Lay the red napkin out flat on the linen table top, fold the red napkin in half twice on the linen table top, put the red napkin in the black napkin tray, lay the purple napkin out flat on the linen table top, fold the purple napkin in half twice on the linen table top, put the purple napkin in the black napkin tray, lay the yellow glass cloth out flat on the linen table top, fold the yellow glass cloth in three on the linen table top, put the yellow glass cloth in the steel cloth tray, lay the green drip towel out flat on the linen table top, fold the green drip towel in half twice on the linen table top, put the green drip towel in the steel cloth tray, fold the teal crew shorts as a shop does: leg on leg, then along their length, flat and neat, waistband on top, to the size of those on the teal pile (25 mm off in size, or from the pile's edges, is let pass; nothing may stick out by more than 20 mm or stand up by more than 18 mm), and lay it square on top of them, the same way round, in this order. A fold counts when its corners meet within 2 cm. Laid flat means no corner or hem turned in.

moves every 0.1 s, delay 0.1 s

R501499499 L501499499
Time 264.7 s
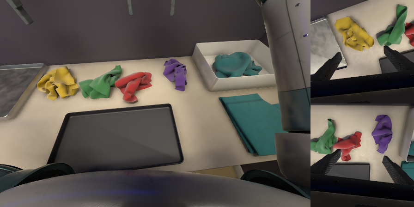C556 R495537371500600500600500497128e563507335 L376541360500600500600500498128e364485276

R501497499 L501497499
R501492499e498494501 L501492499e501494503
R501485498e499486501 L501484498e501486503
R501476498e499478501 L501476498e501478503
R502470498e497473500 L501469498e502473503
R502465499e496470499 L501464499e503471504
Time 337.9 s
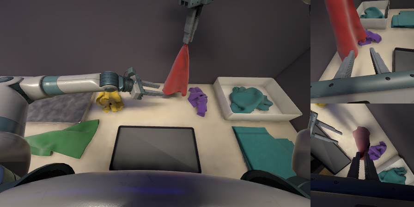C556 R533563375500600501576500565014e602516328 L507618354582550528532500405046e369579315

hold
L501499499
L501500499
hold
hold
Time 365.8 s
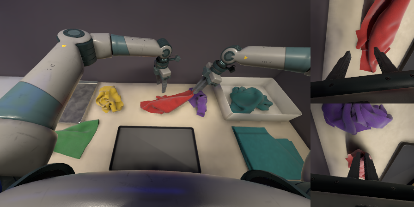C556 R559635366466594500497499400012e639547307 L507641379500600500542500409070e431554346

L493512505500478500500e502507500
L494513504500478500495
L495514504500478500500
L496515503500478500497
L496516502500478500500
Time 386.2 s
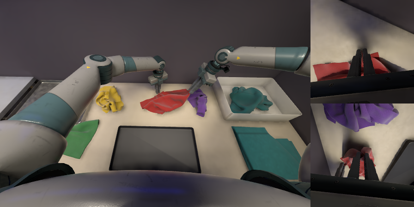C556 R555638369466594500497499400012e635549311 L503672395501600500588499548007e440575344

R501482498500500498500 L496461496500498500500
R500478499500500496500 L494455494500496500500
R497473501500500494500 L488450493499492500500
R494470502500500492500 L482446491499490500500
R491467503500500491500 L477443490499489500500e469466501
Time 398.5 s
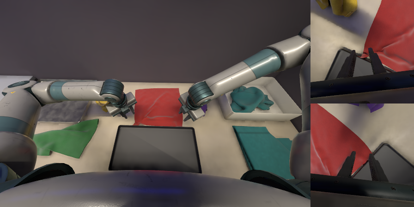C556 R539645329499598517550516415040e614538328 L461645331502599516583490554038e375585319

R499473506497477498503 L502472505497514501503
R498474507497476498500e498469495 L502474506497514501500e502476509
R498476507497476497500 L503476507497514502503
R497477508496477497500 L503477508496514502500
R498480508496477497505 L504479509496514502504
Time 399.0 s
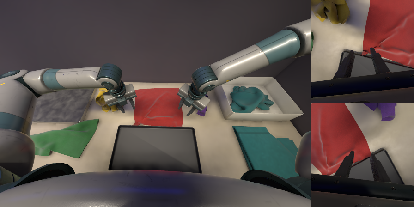C556 R539635332497599512576510436048e615526325 L461634334502599511593494537048e376576322

R497481510497477498500 L505481510496514501500
R496483510497476498503 L506483510497514501503
R496485512497477498500e492488500 L506486511497514501500
R495487512496477498500 L506488512497514502503
R495490513497477497500 L507490513497514502500
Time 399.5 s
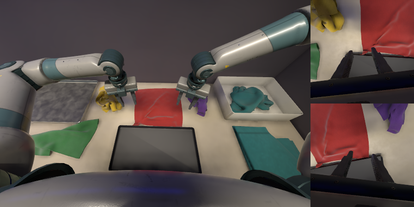C556 R537627336498600506593504465056e613519324 L463627338502600505598497517055e379570326

R494492514497477497504 L508492513497513502500
R495495512497480498500 L507495512497511501500
R495497509498484499500 L506497509498509501500
R497498505
L502499502500503500505
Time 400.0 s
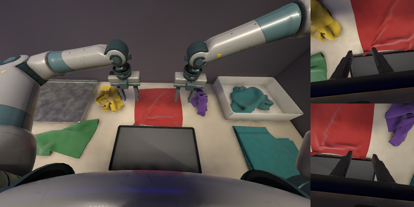C556 R535624342500600500600500494060e609518325 L466624343500600500600500500058e383567329

L500499500500501500500
hold
L500499499500500500497
hold
hold
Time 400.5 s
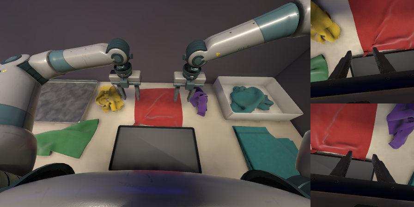C556 R535624342500600500600500498060e609518326 L467624344500600500600500497062e384567330

hold
hold
R500505508500500499503 L501505507
R499512519500500499496e491509508 L502511517500500500496
R499521534 L504521530
R498528545500499500494 L505528541500500500497
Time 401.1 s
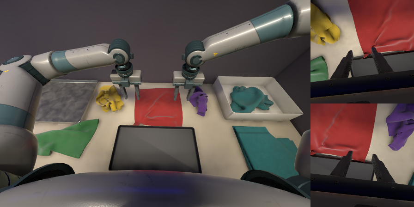C556 R535626346501600500600499497056e607519327 L467626348500600499600500497056e384568330

R498532552e483530517 L507533548
R498535555501500501497 L506534551501500500497
R499536555501500500500 L506535551
R499537555501500500496 L506537551501500500496e525513509
R499538554 L506539550
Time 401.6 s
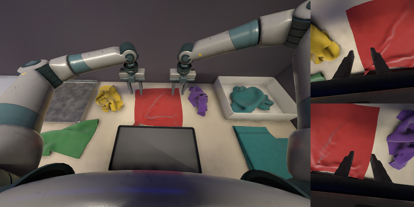C556 R534640368500600499600500498046e601530333 L469640367500600498600500497046e391574332

R499540553501500500495 L505540548502500500494
R499543546e471542514 L505544542
R499545538 L504545535
R500540525502500500500 L503540523
R500533512 L502534512
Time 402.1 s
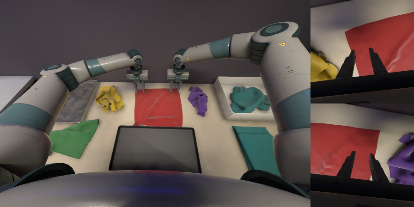C556 R533659387501600499600499498042e590547338 L471659385500600499600500497040e402581335

R500526504 L502527504
R500522500501500500503 L501523501501500500500
R500518500 L500518499
R500514499501500500496 L500514499
R500508499
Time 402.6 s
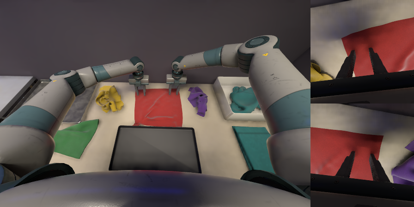C556 R533670389500600500600500498045e586557340 L472670387500600499600500497040e406587335

hold
hold
hold
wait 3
R500500502 L501499502
R501500504 L501499506
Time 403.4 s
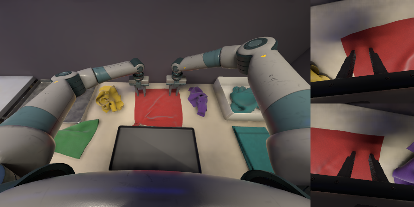C556 R533671389500600500600500498041e586558340 L472671387500600500600500497040e407588334

R501500508 L502499512
R502500510 L502500517
R502500512 L502500520
R502500512 L502500520
R502499511 L502499517
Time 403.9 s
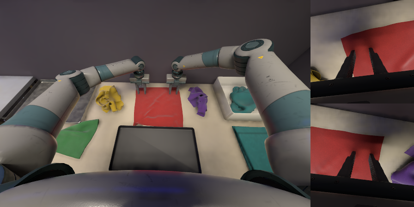C556 R534671393500600500600500498041e585560340 L472671394500600499600500497040e411588336

R501499509 L501499513
L501499508
hold
R500499500
hold
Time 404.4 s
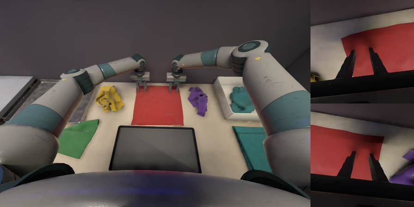C556 R534671396500600500600500498041e583561340 L473671398500600499600500497040e415587337

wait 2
R500493499 L500493498
R501485498500500500504 L500485498500500500504
R501472496 L500473496e495486504
R501461493e509473499 L500464492500500500505
R500452483 L499458482
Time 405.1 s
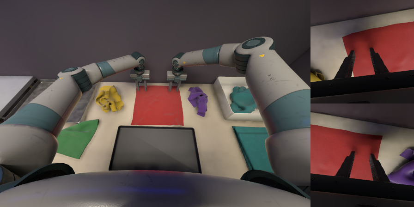C556 R534666396500600500600500498045e584558340 L473666397500600500600500497047e414585337

R499448473500500500506 L498458470500500500504
R499450462 L495461458
R500454454499500500503 L494466448499500500503e467488491
R501460448 L494472442
R501465446499500500503 L493478439499500500503
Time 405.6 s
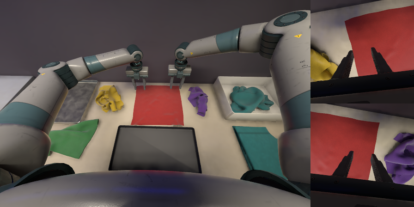C556 R534644381500600501600500498054e596537336 L471649381500600500600500497054e399577335

R501470444e520470487 L493483436
R501473444499500500503 L492486435
R501475443 L492488434
R501477444 L492490436499500500503
R501481452e511482489 L494493444
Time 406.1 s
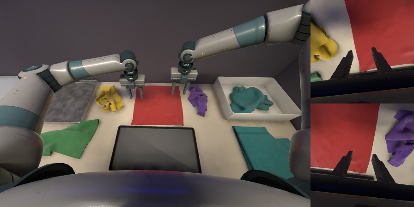C556 R534634361500600501600500498060e603528331 L469644358500600501600500497060e389577330

R501486462 L495496456e489501494
R501492476 L497498472
hold
hold
R500499498
